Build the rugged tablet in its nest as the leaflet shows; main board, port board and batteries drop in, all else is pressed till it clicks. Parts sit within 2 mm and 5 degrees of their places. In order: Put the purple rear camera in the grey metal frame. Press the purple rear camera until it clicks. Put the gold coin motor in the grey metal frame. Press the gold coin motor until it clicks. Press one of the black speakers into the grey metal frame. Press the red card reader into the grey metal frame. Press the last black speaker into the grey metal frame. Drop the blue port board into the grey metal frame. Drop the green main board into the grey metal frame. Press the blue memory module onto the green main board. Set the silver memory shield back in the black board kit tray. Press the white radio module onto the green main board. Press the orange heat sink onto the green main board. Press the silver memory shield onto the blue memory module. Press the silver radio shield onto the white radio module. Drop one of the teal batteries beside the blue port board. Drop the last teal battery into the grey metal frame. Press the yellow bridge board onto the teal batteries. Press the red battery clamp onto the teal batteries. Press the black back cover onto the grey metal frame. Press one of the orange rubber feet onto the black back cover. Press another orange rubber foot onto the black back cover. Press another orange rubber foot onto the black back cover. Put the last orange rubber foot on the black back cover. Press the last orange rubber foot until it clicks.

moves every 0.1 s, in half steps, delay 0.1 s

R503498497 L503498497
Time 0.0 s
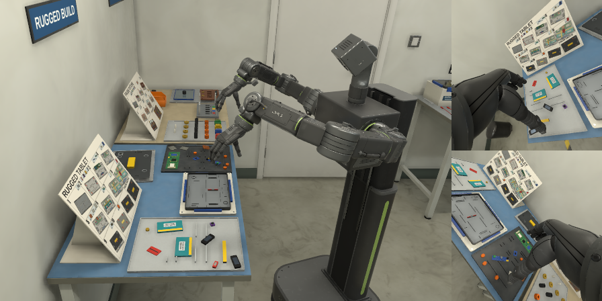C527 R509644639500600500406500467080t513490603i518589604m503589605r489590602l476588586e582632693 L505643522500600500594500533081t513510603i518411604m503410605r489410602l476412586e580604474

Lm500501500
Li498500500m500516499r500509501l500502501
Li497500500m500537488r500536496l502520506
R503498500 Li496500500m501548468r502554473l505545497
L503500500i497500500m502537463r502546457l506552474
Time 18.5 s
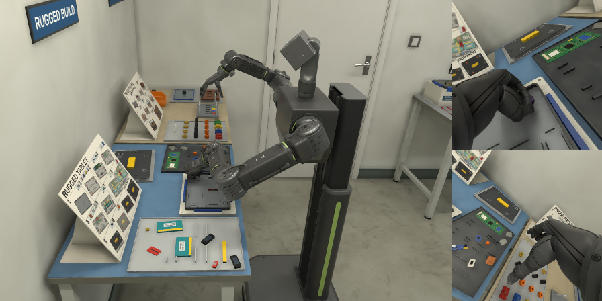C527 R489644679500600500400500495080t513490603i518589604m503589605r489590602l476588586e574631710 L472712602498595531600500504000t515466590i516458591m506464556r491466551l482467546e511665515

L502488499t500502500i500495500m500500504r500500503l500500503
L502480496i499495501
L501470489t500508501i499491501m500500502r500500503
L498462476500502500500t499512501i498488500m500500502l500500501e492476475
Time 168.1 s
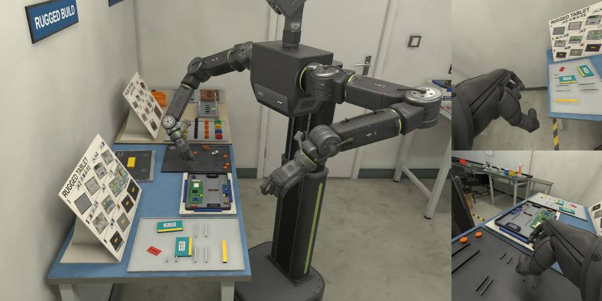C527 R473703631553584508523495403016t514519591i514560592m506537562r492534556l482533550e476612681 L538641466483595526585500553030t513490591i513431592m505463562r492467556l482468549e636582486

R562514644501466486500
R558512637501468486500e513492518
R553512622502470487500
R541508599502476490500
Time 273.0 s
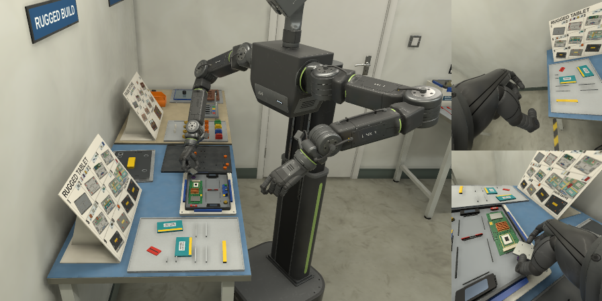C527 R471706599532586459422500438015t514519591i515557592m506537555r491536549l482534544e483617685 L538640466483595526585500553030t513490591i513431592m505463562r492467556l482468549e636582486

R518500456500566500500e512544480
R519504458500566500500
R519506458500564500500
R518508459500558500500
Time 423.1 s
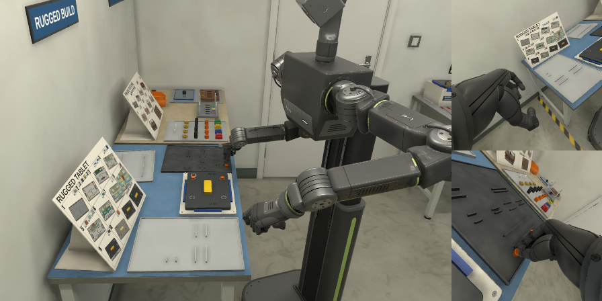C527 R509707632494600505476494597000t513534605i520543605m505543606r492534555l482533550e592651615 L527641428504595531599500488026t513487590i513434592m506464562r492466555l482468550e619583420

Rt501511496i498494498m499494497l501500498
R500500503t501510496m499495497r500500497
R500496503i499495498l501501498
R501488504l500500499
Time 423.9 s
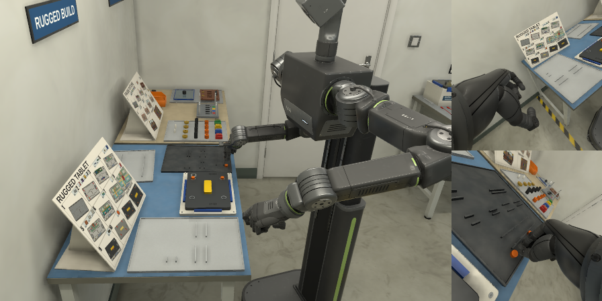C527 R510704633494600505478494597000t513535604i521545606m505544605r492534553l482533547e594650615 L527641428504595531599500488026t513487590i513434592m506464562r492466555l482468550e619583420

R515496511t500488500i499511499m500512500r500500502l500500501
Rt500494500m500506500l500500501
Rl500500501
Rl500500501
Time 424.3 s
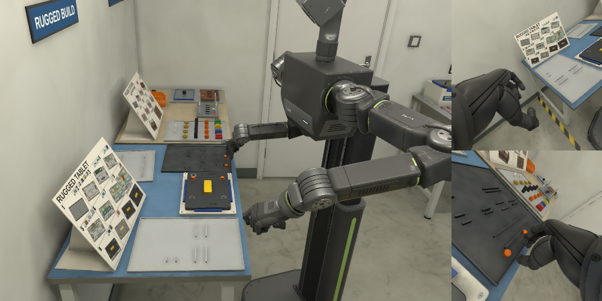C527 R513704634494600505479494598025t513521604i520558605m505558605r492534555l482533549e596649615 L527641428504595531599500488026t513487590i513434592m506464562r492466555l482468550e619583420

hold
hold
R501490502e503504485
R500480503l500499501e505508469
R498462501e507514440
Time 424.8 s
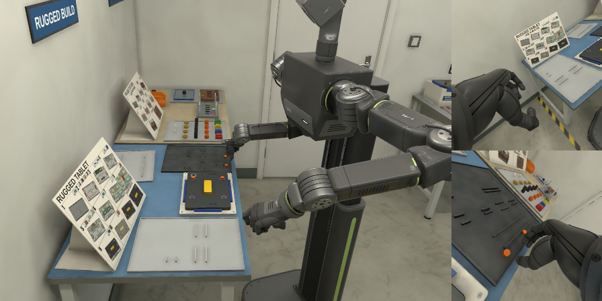C527 R513702634494600505479494598026t513520604i520558605m505559605r492534555l482533550e596650614 L527641428504595531599500488026t513487590i513434592m506464562r492466555l482468550e619583420

R498448501e504518415
R500438500e497520400
R501440502e490520398
R501450502e485516414
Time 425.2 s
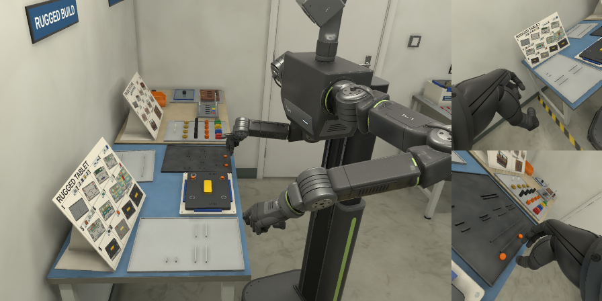C527 R512694634494600504479494598026t513520604i520558605m505559605r492534555l482532550e596653601 L527641428504595531599500488026t513487590i513434592m506464562r492466555l482468550e619583420

R501464504e484512435
R501478504e489506459
R501490504
hold
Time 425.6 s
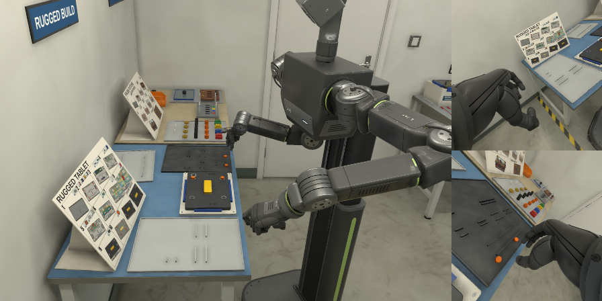C527 R512689634494600505479494598026t513520604i520558605m505559605r492534555l482532550e594654593 L527641428504595531599500488026t513487590i513434592m506464562r492466555l482468550e619583420

hold
hold
hold
R498504501497496497500
R497510500494486492500
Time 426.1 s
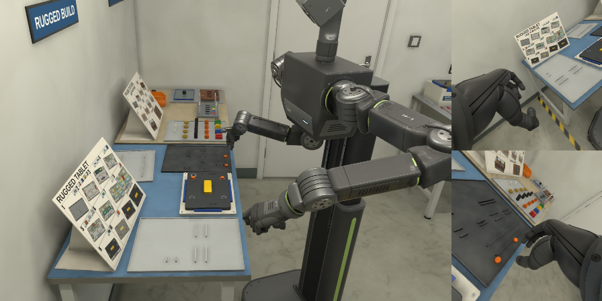C527 R513689634494600505479494597026t513520604i520558605m505559605r492534555l482532550e594654592 L527641428504595531599500488026t513487590i513434592m506464562r492466555l482468550e619583420

R496522498490470485500e501500526
R497532497487452475500e504496541
R498542494483432467500e504494557
R500548494478412461500e504490576
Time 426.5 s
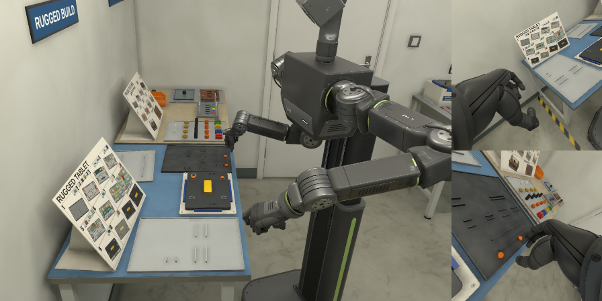C527 R512693633505600499459503591026t513520604i520558605m505559605r492534555l482532550e594654598 L527641428504595531599500488026t513487590i513434592m506464562r492466555l482468550e619583420

R502548493474394459500e504484591
R505544496472378461500e501478604
R509536498469366466500e499470613
R510524502467358473500e493462619
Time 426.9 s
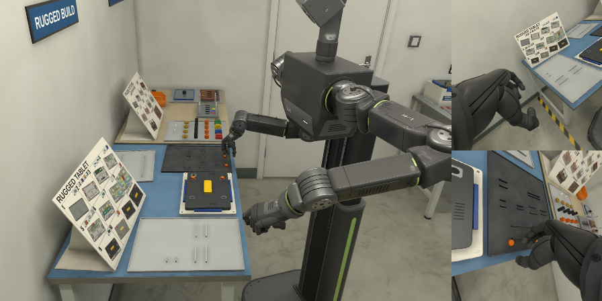C527 R513701632528596496418527551026t513520604i520558605m505559605r492534555l482532550e595651612 L527641428504595531599500488026t513487590i513434592m506464562r492466555l482468550e619583420

R507508505466354484500e487454621
R501492510465356496500e481448620
R493478511464362510500e477444616
R486466512463370521500e472440610
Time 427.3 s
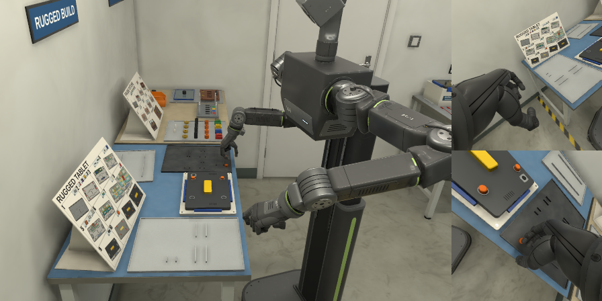C527 R514701633535593505409535477026t513520604i520558605m505559605r492534555l482532550e592644630 L527641428504595531599500488026t513487590i513434592m506464562r492466555l482468550e619583420

R481456511462384529500e470438598
R475450511464400535500e468440587
R472448508466418537500e468444574
R471452506470436536500e471450561
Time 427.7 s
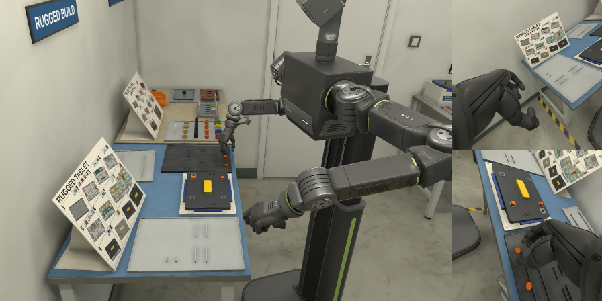C527 R511695634518598502435513426026t513520604i520558605m505559605r492534555l482532550e588635644 L527641428504595531599500488026t513487590i513434592m506464562r492466555l482468550e619583420

R473456505476452531500e475458548
R477466504482466525500e480468535
R487478503489480517500
R493488501
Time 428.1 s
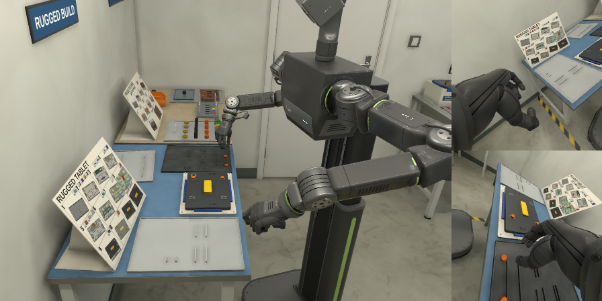C527 R506689634503600494452496412026t513520604i520558605m505559605r492534555l482532550e584629650 L527641428504595531599500488026t513487590i513434592m506464562r492466555l482468550e619583420

hold
R498498501498498501500
hold
hold
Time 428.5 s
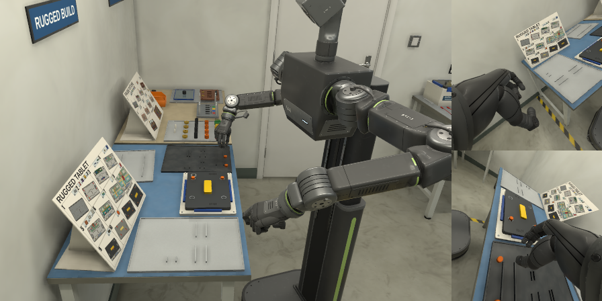C527 R506688634502600492454494412026t513520604i520558605m505559605r492534555l482532550e584629651 L527641428504595531599500488026t513487590i513434592m506464562r492466555l482468550e619583420

hold
R501510502
R503524500
R503548500
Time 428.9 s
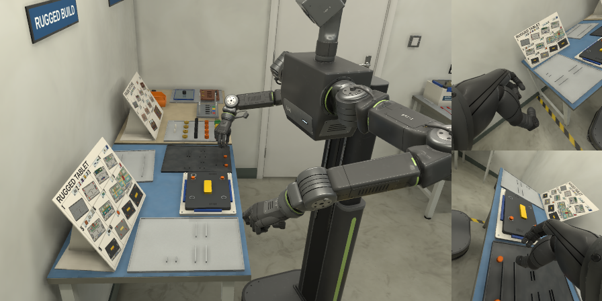C527 R506689634502600492454494411026t513520604i520558605m505559605r492534555l482532550e584630651 L527641428504595531599500488026t513487590i513434592m506464562r492466555l482468550e619583420

R502566499
R500570500502500499500
R500564500
R501548502
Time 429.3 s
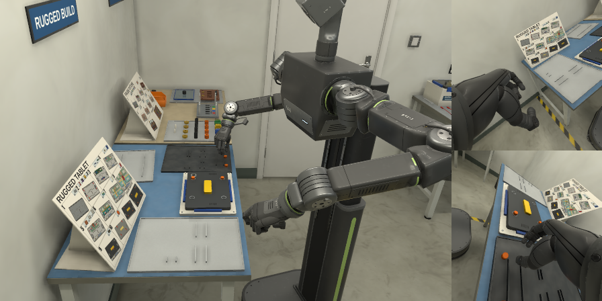C527 R506699634502600492454494411026t513520604i520558605m505559605r492534555l482532550e581633648 L527641428504595531599500488026t513487590i513434592m506464562r492466555l482468550e619583420

R501532502
hold
R502508499
hold
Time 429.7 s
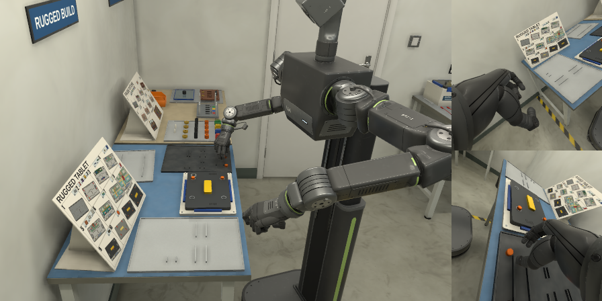C527 R506703634502600493454495411026t513520604i520558605m505559605r492534555l482532550e580635647 L527641428504595531599500488026t513487590i513434592m506464562r492466555l482468550e619583420

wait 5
R503498500
hold
hold
hold
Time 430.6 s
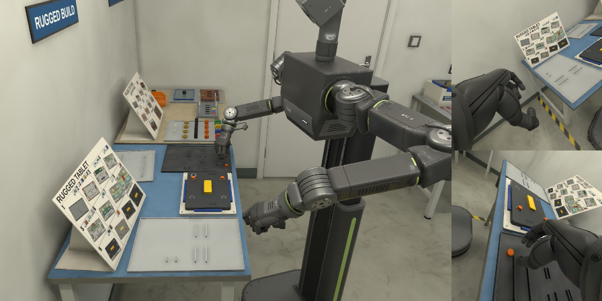C527 R506703634502600493454495411026t513520604i520558605m505559605r492534555l482532550e581635647 L527641428504595531599500488026t513487590i513434592m506464562r492466555l482468550e619583420

hold
R506508500
R510516497
R515528496
R516534494
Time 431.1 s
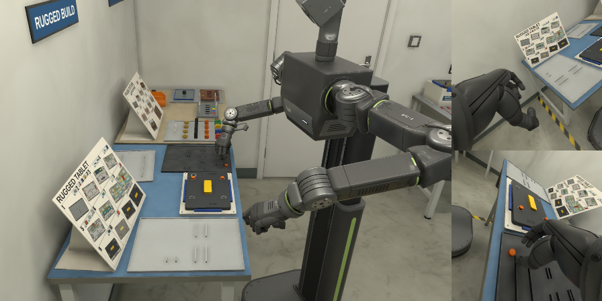C527 R507705634503600493454495411026t513520604i520558605m505559605r492534555l482532550e581636647 L527641428504595531599500488026t513487590i513434592m506464562r492466555l482468550e619583420

R513534497
R509532498
R504524499
R502518499
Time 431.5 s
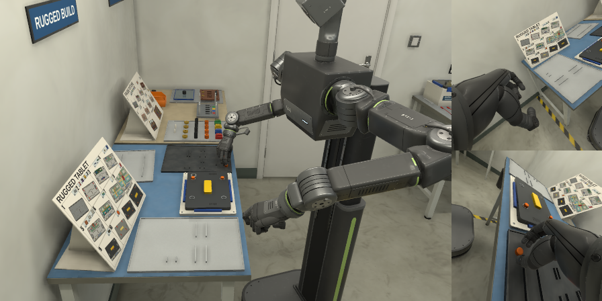C527 R509710633503600493454495411026t513520604i520558605m505559605r492534555l482532550e581637645 L527641428504595531599500488026t513487590i513434592m506464562r492466555l482468550e619583420

R500510500
hold
hold
hold
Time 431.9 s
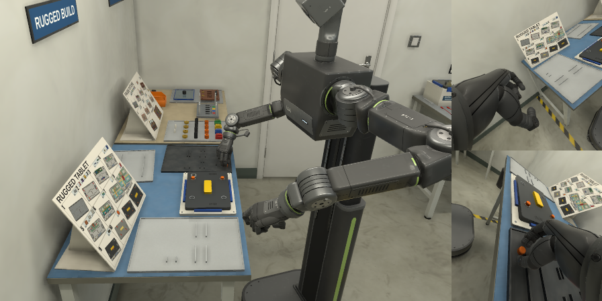C527 R509712633502600493454495411026t513520604i520558605m505559605r492534555l482532550e581638644 L527641428504595531599500488026t513487590i513434592m506464562r492466555l482468550e619583420

R500504503
R501506504t500503500i500498500m500497500
R501506504t500505500i500496500m500495500
R503504503t500505500m500495500
Rt500505500i500496500m500495500
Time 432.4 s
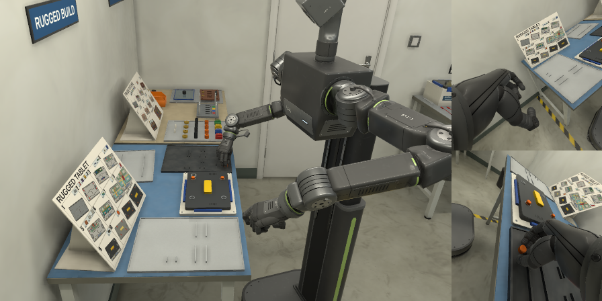C527 R509712634503600493454495411018t513524605i520555605m505554605r492534555l482532550e580638644 L527641428504595531599500488026t513487590i513434592m506464562r492466555l482468550e619583420

Rt500504500i500496500m500495500
Rt500504500i500496500m500495500
Rt500504500i500496500m500495500
Rt499500500i500496500m500499500
Rt500504499i500499500m500498499
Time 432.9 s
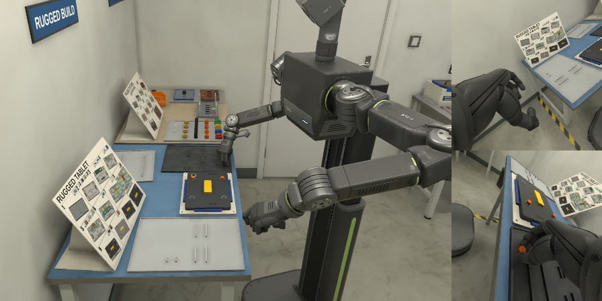C527 R509712634502600493454495411011t513527605i520552605m505550606r492534555l482532550e580638644 L527641428504595531599500488026t513487590i513434592m506464562r492466555l482468550e619583420

Rt501509497i499498499m500496498r500500498l500501498
Rt501512496i499497498m500495497l501500498
Rr500500497
Rt501511497i499494499m499494498l501500498
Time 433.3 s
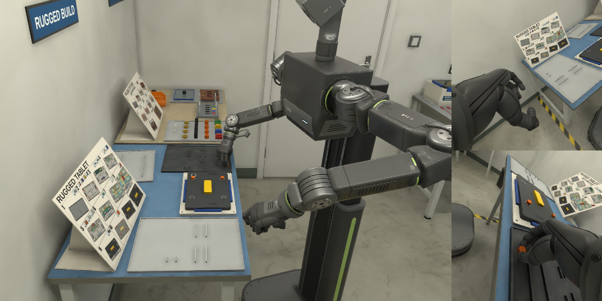C527 R509713634503600493454495411009t513529604i520552605m506549605r492534553l482533549e580638644 L527641428504595531599500488026t513487590i513434592m506464562r492466555l482468550e619583420

R500500500i499494499m499494498r500500498
Rr500500498l500500498
hold
Rr499500498l500500498
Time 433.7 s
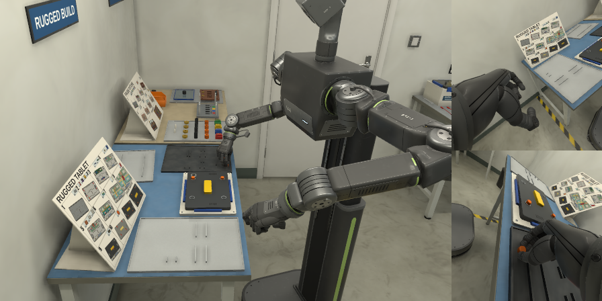C527 R509713633502600493454495411009t513528605i520551606m505549605r492534551l482533546e580638644 L527641428504595531599500488026t513487590i513434592m506464562r492466555l482468550e619583420

hold
Rr500500498l500501498
R500496500
R500490500
R500482500r500501499l500501499
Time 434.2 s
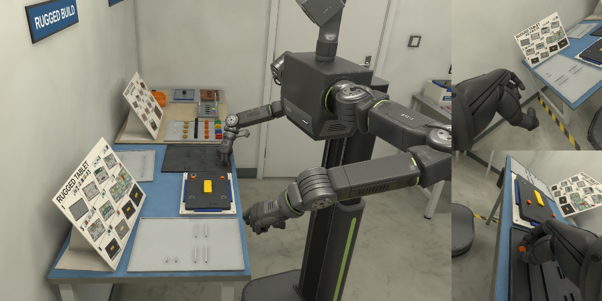C527 R509712633502600493454495411009t513529605i520551606m505549605r492534549l482534544e580638644 L527641428504595531599500488026t513487590i513434592m506464562r492466555l482468550e619583420

R500472500
R498462494
R490448479500498500500
R482442460500496500500m500495498r499501499l500501499
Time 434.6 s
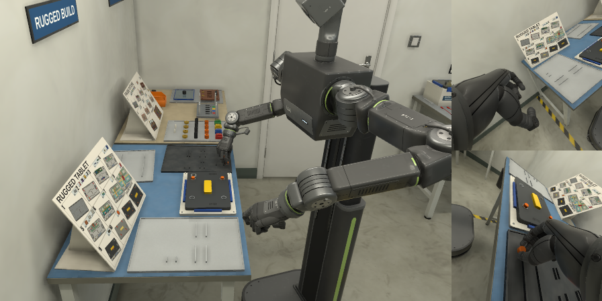C527 R508707633502600493454495411009t513529605i520551606m505549605r492535548l482534543e582636646 L527641428504595531599500488026t513487590i513434592m506464562r492466555l482468550e619583420

R469452429500492500500
R453466401498490501500
R443482380498488501500
R439492371498486501500
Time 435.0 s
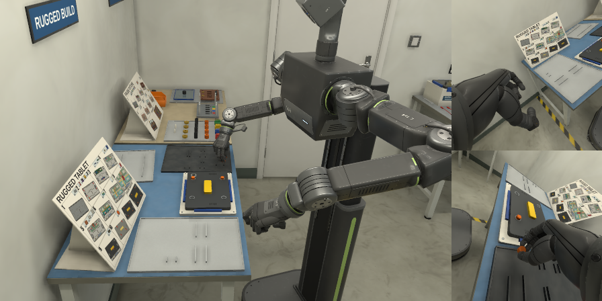C527 R502701620503600494458495409009t513529605i520551606m505549605r491535547l482535543e579637646 L527641428504595531599500488026t513487590i513434592m506464562r492466555l482468550e619583420

R439498366497486500500
R439500366498486501500
R439500366498488501500
R439500366498486501500
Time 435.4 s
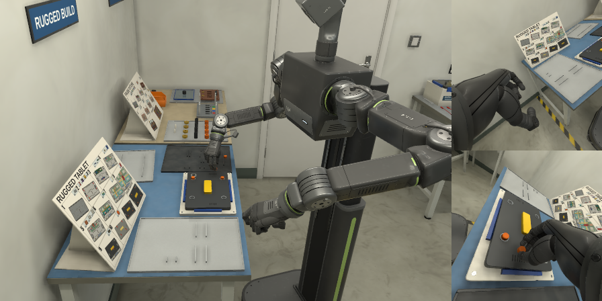C527 R493701599503600493465495406009t513529604i520551606m505549605r491535547l482535543e567643642 L527641428504595531599500488026t513487590i513434592m506464562r492466555l482468550e619583420

R439500368498486501500
R439498368498486501500
R437496370498486501500
R437496370498488501500
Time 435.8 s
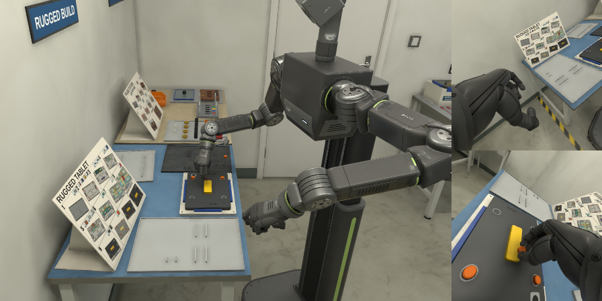C527 R484701579504600494472495404009t513529604i520551606m505549605r491535547l482535543e553650634 L527641428504595531599500488026t513487590i513434592m506464562r492466555l482468550e619583420

R442500379498488501500
R450504391500490500500
R463512419500492500500
R473518447
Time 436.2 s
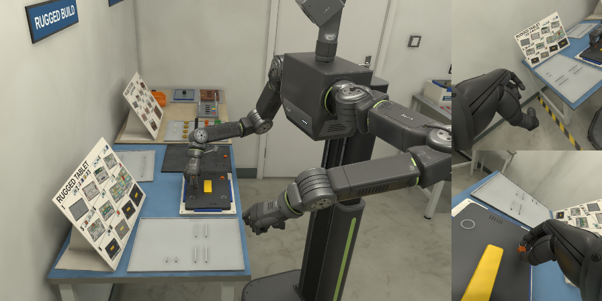C527 R476702562505600494477495403008t513529604i520551606m505549605r491535547l482535543e541653622 L527641428504595531599500488026t513487590i513434592m506464562r492466555l482468550e620583420

R484518472
R493514488498498501500
Rt500510497i499494498r500501500
R498504501
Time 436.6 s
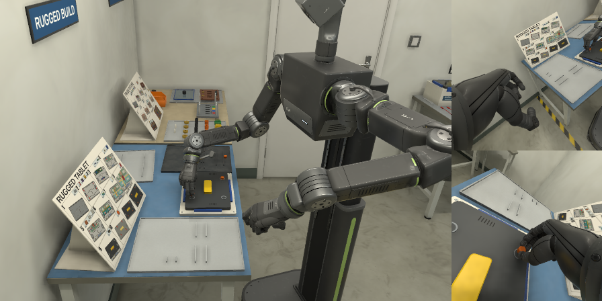C527 R473704558505600494479495402008t513529604i520551606m505549605r491536547l482535543e539654619 L527641428504595531599500488026t513487590i513434592m506464562r492466555l482468550e620583420

hold
hold
R501500502
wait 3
R501504504498500488500
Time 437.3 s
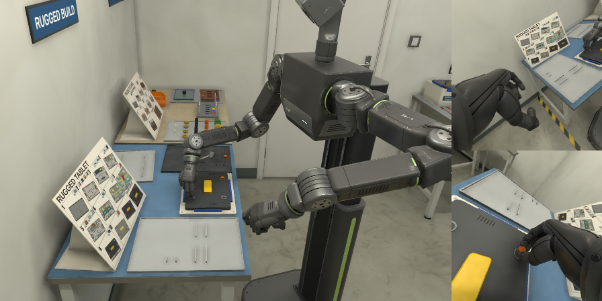C527 R473705558504600493479495402008t513529604i520551605m505549605r491536547l482535543e538654618 L527641428504595531599500488026t513487590i513434592m506464562r492466555l482468550e620583420

R500508506496500477500
R498510504496500477500e466490494
R500512503e473490502
R500510503
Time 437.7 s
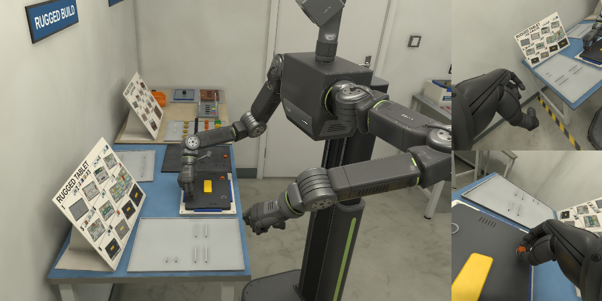C527 R473706558515599492479495402008t512529604i520551605m505549605r491536547l482535543e535653618 L527641428504595531599500488026t513487590i513434592m506464562r492466555l482468550e620583420

R501508504
R503504503499500498500
hold
hold
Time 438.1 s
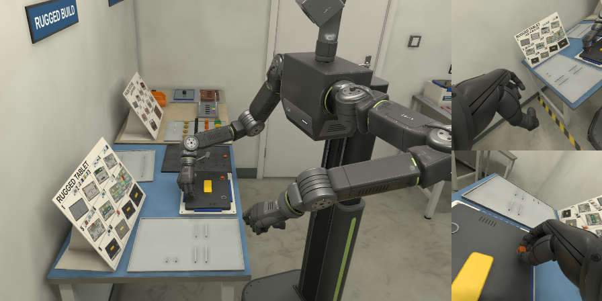C527 R473707558516598492478495403008t512529604i520551605m505549605r491536547l482535543e534652618 L527641428504595531599500488026t513487590i513434592m506464562r492466555l482468550e620583420

hold
hold
R500502503
R498502504
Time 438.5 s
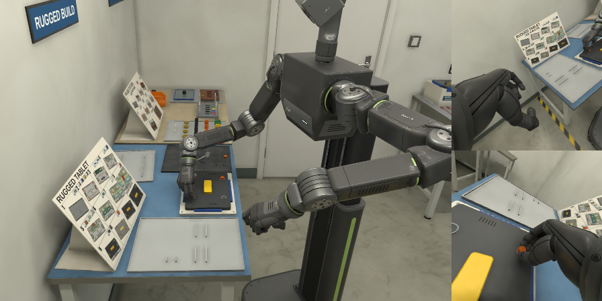C527 R473707558516598491478495403008t512529604i520551605m505549605r491536547l482535543e534652618 L527641428504595531599500488026t513487590i513434592m506464562r492466555l482468550e620583420

R497502505
R495502504
R495502504500500503500
R495502504501500507500
